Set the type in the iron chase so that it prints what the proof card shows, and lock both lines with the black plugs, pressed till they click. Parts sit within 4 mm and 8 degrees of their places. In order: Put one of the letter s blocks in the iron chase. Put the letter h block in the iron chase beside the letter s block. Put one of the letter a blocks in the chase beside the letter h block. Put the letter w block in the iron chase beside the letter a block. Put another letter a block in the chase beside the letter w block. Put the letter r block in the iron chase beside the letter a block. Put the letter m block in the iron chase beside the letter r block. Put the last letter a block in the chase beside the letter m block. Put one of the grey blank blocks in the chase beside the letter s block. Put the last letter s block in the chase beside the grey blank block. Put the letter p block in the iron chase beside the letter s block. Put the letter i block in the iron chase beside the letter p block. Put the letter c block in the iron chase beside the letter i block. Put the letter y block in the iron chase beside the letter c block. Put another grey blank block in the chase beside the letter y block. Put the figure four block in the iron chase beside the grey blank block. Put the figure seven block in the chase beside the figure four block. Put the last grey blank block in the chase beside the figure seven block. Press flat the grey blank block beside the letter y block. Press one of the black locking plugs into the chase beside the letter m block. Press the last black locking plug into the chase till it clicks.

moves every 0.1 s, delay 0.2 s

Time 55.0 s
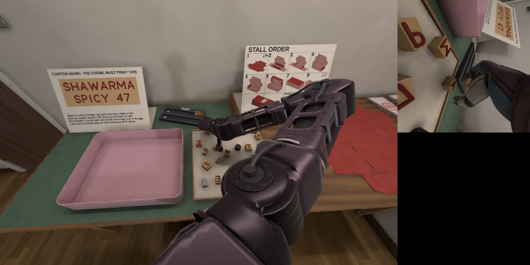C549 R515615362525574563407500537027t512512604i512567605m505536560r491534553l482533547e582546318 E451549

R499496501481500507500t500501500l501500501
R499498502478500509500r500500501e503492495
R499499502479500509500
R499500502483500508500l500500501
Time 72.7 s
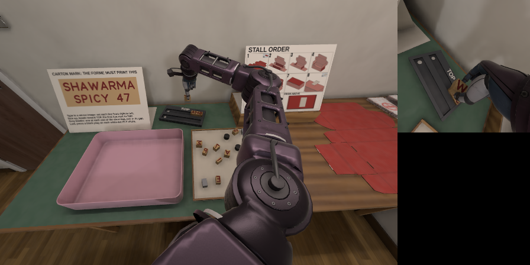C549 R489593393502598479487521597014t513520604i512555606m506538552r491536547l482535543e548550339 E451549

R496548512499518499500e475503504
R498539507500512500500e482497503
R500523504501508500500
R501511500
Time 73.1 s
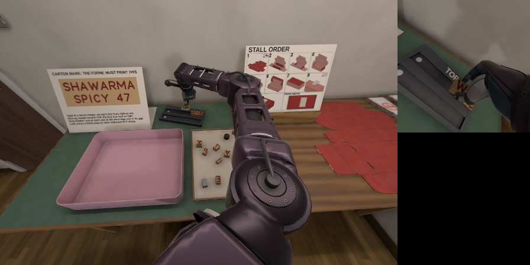C549 R487611399497597477516524596014t513520604i512555606m506538552r491536547l482535543e537555341 E451549

hold
hold
hold
R500499499
R500500499t500519494
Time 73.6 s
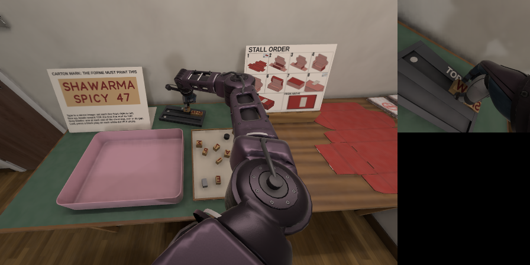C549 R487615400495597478521523595014t513520604i512555606m506538552r491536547l482535543e534554342 E451549

R501505499
R501510498
R501511498
R500509499t502518495
R501504501
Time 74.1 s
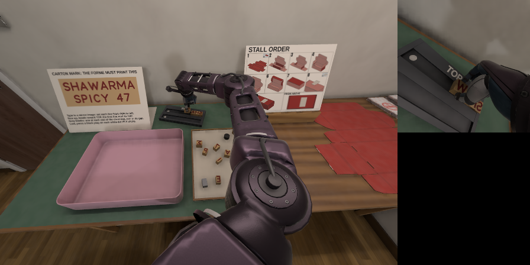C549 R488618400495597478521523595013t511521604i512556606m506538552r491536547l482535543e534555342 E451549

R501501502501500500500
R501500500504500499500
R500500498508500498500
R500500497510500498500
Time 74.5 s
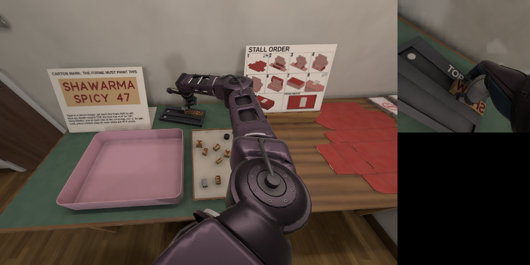C549 R488620401495598478521522595014t512520604i512555606m506538552r491536547l482535543e534556342 E451549

R500500497510500498500
R500501496511500498500
R500502495511500498500
R502502495508500498500
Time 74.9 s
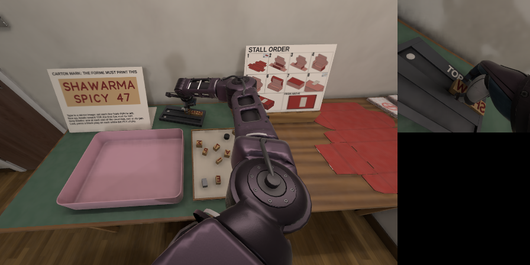C549 R488620400498600491521509597014t512520604i512555606m506538552r491536547l482535543e536556341 E451549

R505502496
hold
hold
hold
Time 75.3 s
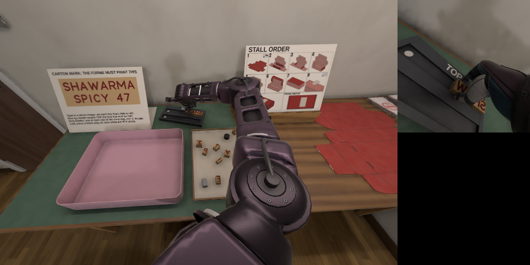C549 R489621399500600500521500598014t512520604i512555606m506538552r491536547l482535543e539557341 E451549

hold
R501499498
hold
R502498498
hold
R501499498
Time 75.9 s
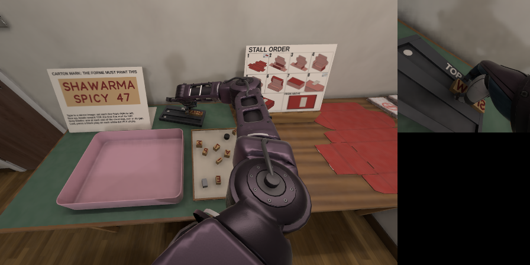C549 R490621399500600500521500598014t512520604i513555606m506538552r491536547l482535543e540557341 E451549

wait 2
R501499498t501510498i502491498
R501498498t500499500i500499500
Rt500498500i500502500
Rt499496500i499504500
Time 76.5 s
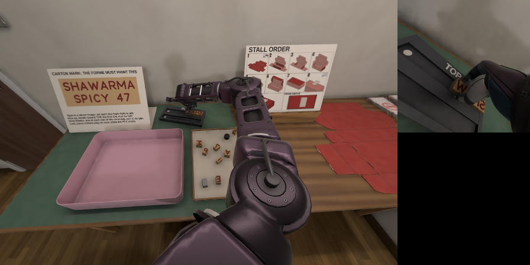C549 R490621399500600500521500598014t513520604i513555606m506538552r491536547l482535543e540556341 E451549

R500498499t500491499i500511499m500499502r500500501l500500501
R500496499t500492500m500499505r500499504l500499503
R499485499t500496500i500507500r500499503l500499502
R500474498i500502500m500500505r500499505l501498504
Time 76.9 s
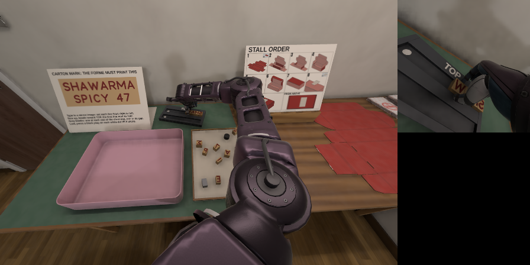C549 R490621399500600500521500598021t513515604i512560606m506538553r491536547l482535543e540556341 E451549

R500474498500499500500t500502500m500500505r500499504l500500503
R502483497500497500500i500499500m500500505r500499504
R504493493500491500500r500500502l500500501
R507497488500485500500r500500502l500500501
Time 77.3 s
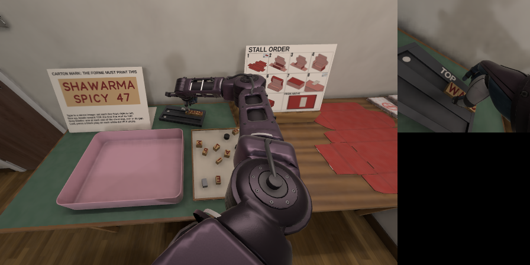C549 R490613399500600500521500598028t513511604i513567605m506537559r491534553l482533547e542554341 E451549

R511499482500479500500
R514499477500473500500l501500501
R517499474500469500500
R518498472499466501500
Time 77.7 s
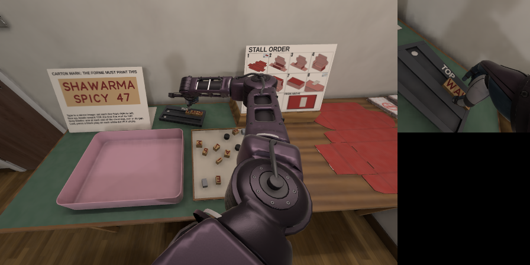C549 R492612395501600500503500600027t513512604i513566606m506537562r491534555l481534549e550553338 E451549

R518498471499465501500l500499501
R517499472500465500500
R517500472500465500500
R517500473499465500500
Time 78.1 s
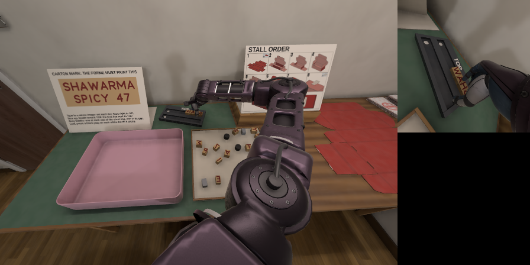C549 R499611384500600500459500591027t513512604i513566606m506537562r491534556l482533550e567553331 E451549

R518499472499464500500
R517499473500465500500
R517500473500465501500
R517501473499465500500
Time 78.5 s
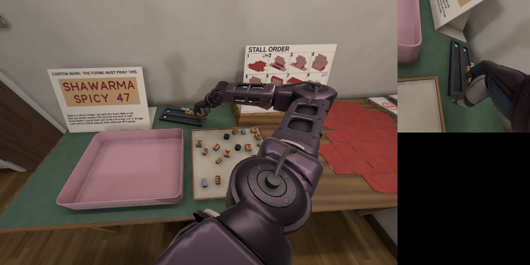C549 R506611374501600500421500562027t513512604i513566606m506537562r491534556l482532550e578552322 E451549

R517500473499464500500
R517499473499464500500
R517499473499464500500
R517499472499465500500
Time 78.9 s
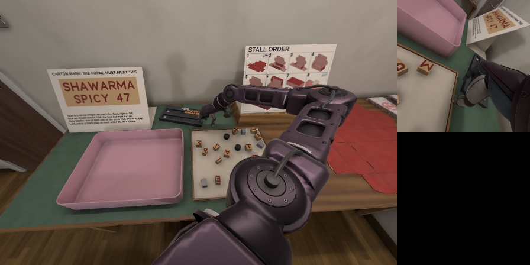C549 R513612363501600501402500519027t513512604i513566606m506537562r491534556l482532550e583551317 E451549

R517499472499464500500
R518499471499464500500
R517500472499464499500
R517501472499465499500
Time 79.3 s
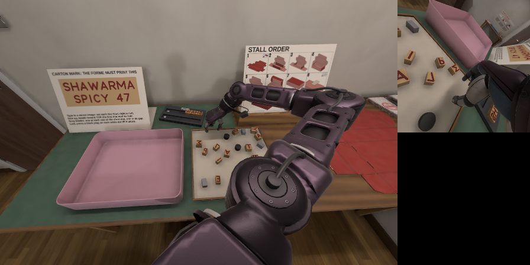C549 R521611353500600501404500471027t513512604i513566606m506537562r491534556l482532550e585551315 E451549

R516500473499465499500
R516500474499465499500
R515500476499467499500
R514501477499470499500
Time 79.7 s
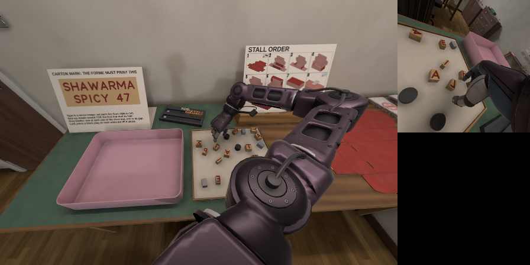C549 R528611341499600501433501426027t513512604i513566606m506537562r491534556l482532550e586551314 E451549

R511502480499476499500e494474505
R509502484499481500500e494478504
R505502490500488500500
R503502494500493500500
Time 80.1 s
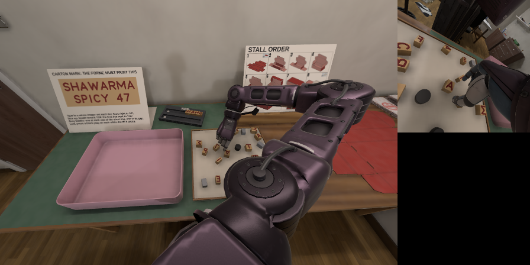C549 R533612333500600501462501407027t513512604i513566606m506537562r491534556l482532550e585545315 E451549

hold
R500500498
hold
hold
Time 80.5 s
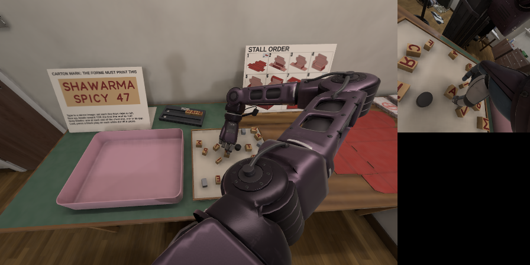C549 R535612330499600501474500403027t513512604i513566606m506537562r491534556l482532550e584541315 E451549

hold
hold
R499500500
hold
R498500500
hold
R499500500
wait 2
R498513499500499499500e494500507
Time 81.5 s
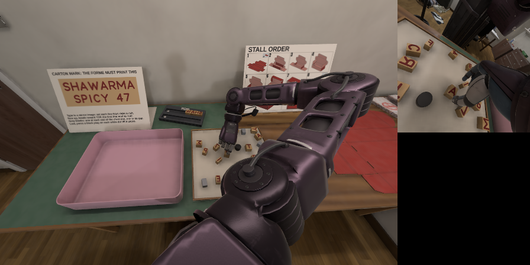C549 R535613330499600500474500404027t513512604i513566606m506537562r491534556l482532550e584541315 E451549

R497525499e491504511
R498527500e492506510
R498518500e495506506
R499508499
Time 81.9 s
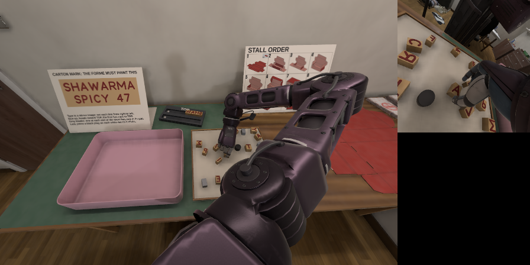C549 R534619330500600500475500403027t513512604i513566606m506537562r491534556l482532550e582542318 E451549

R499503499
hold
hold
hold
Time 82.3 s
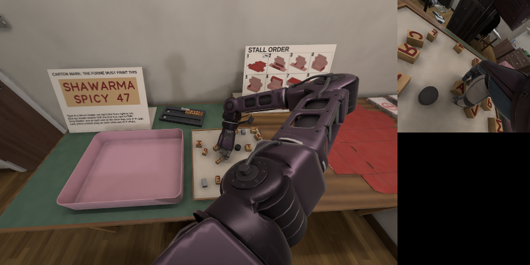C549 R534623330500600500475500403027t513512604i513566606m506537562r491534556l482532550e581544319 E451549

Rt500505500i500495500
hold
Ri500494500
Rt500504500i500494500
Rt500504500i500494500
Ri500494500
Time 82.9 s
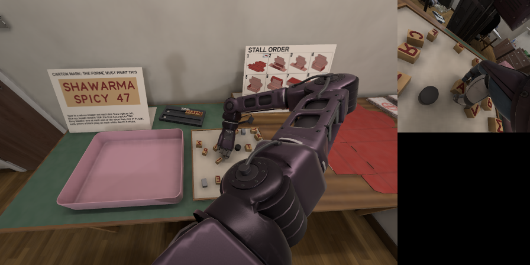C549 R534623330500600500475500403020t513517604i513562606m506537562r491534556l482532550e581544319 E451549

Rt499504500i500494500
Rt500504499i501494498r500500499
Rt501511497i502489496m500500498r500500498l501501498
Rt502518495i503483494m500500497r500500497
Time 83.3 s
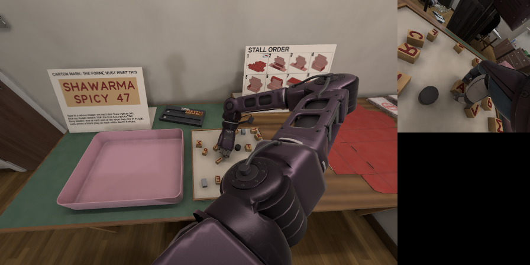C549 R534623330500600500475500403015t513519605i512557606m506537562r491534556l482532550e581544319 E451549

R499491499t502519495
R499477499i502483495m500500497r500500498l500500498
R499471499500501500500m500500497r500500498e504485493
R498476500500502500500r500500498l500500498e502486495
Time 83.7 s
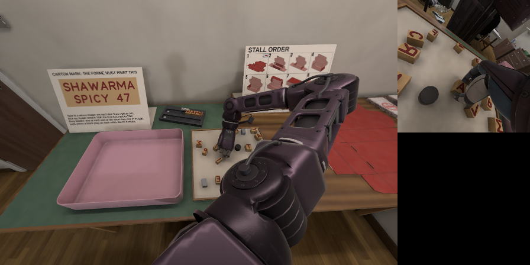C549 R534622330500600500475500403013t513520604i513555605m506537560r491534553l482533548e581544319 E451549

R496486503500506499500i503483494m500500497r500500498l500500498e498488499
R492493508500511499500
R489497514501518499500m500500498r500500498l500501498
R485499519502524500500m500500498r500500498
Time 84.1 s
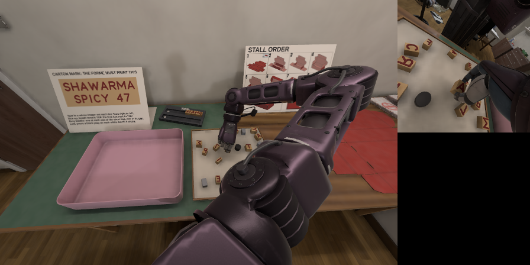C549 R534612331500600501471501404013t513520604i512555605m506537557r492534551l482533546e582538317 E451549

R482500524502530499500
R479500526502533499500
R478500528502535498500m500501499r500501499l500501499
R478499528502535498500
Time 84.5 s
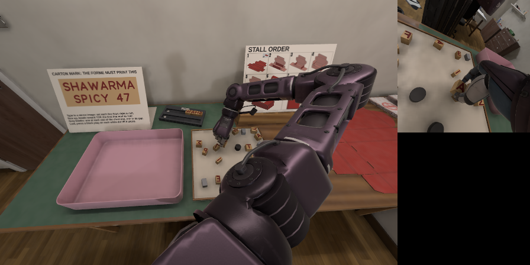C549 R529612338502600502444503417013t513520604i513555605m506537554r492534549l482534544e581538318 E451549

R477499528502536498500
R477500527502535498500
R478501527502535498500r500501499
R478500527502535498500
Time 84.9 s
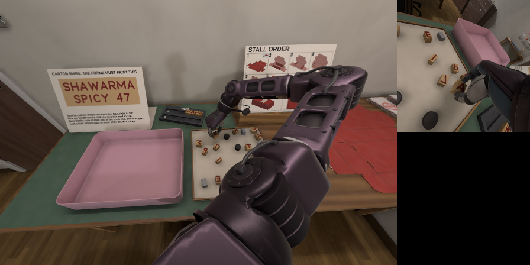C549 R520612349506600502412506453014t513520604i513555605m506538553r492534548l481535543e580540319 E451549

R478500527501535498500
R478499527501535497500
R477500528500536497500
R477500529500536497500
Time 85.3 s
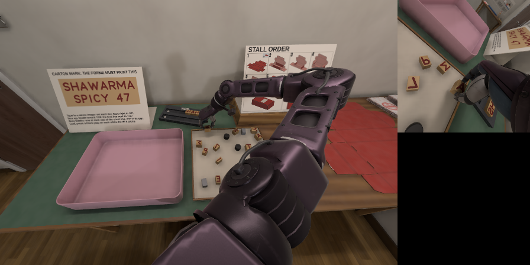C549 R512612360510600499400510498014t513520604i513555605m506538553r492535547l481535543e577542322 E451549

R478500529500535498500
R478499529500535498500
R479499528500536497500
R479499528500536497500
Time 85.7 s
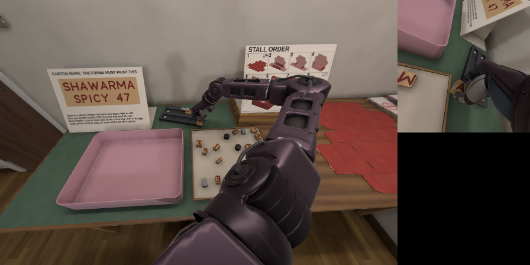C549 R504612371512599493412514545014t513520604i513555605m506538553r492535547l481535543e572550327 E451549

R479499529499536498500e467526515
R478499529499536498500
R478500528499535498500
R478501527498535498500e455509514
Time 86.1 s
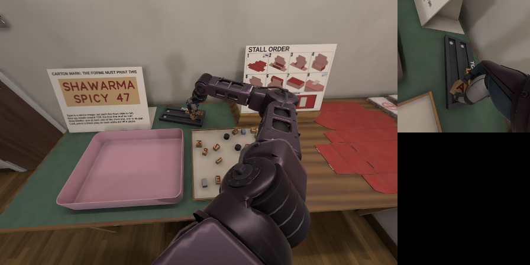C549 R495612384508598484448518584014t513520604i513555605m506538553r492535547l481535543e557564334 E451549

R479500526498534498500e453499514
R481499525499531498500e454493512
R484502521500527499500e459493509
R489505517500521499500e467494505
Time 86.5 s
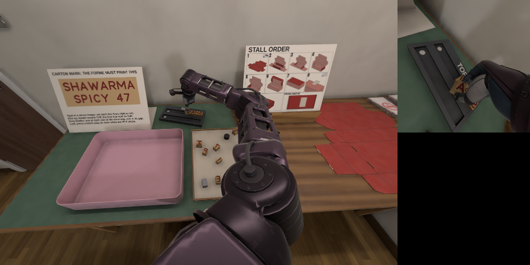C549 R487612393502598478486522597014t513520604i513555605m506538553r492535547l481535543e544567338 E451549

R493506512500515499500e474496503
R495505507500510500500e484496501
R497502503e491498501
R499500501501502500500
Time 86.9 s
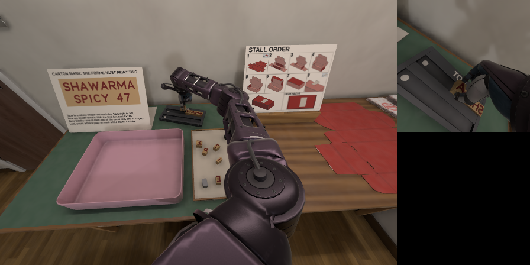C549 R482614400496597477516523596014t513520604i513555605m506538553r492535547l481535543e530565341 E451549

hold
hold
hold
R500499498
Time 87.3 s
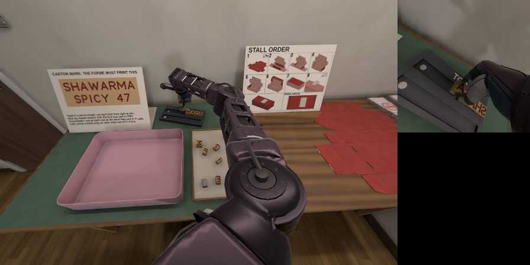C549 R481615401495597478521523595014t513520604i513555605m506538553r492535547l481535543e528564341 E451549

R500500498
R500505498
R500511498e500500500
R501512498e501499500
R501509499
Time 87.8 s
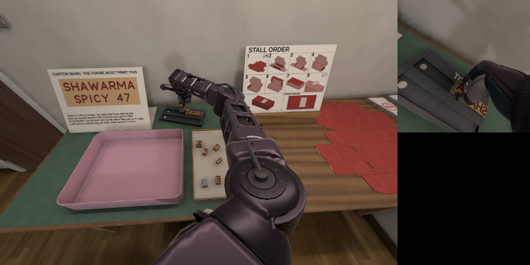C549 R481617401495597478521523595014t513520604i513555605m506538553r492535547l481535543e528565341 E451549

R501505500
R501502502501500500500
R501500501504500499500
R500500498507500498500
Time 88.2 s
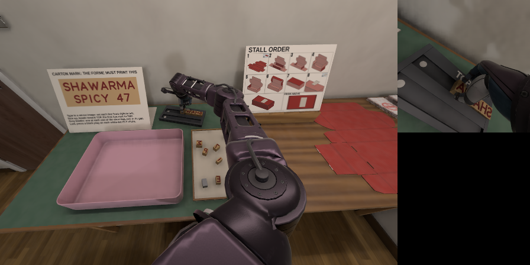C549 R481620401495597478521523595014t513520604i513555605m506538553r492535547l481535543e528565341 E451549

R499501496510500498500
R499501496510500498500
R499501495511500498500
R499501494511500498500
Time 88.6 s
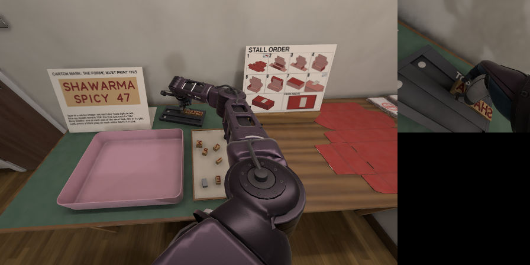C549 R481621402497599488521513597014t513520604i513555605m506538553r492535547l481535543e530565341 E451549

R502501494508500498500
R505500496
hold
R502500498
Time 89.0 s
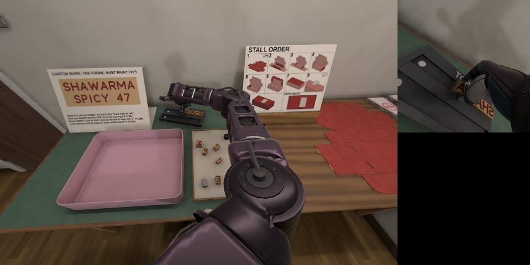C549 R482621400500600500521500598014t513520604i513555605m506538553r492535547l481535543e533566340 E451549

hold
hold
hold
hold
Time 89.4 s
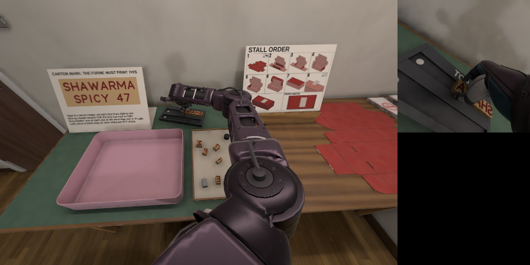C549 R483622400500600500521500598014t513520604i513555605m506538553r492535547l481535543e534566340 E451549

hold
R501498498
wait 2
R500499498
hold
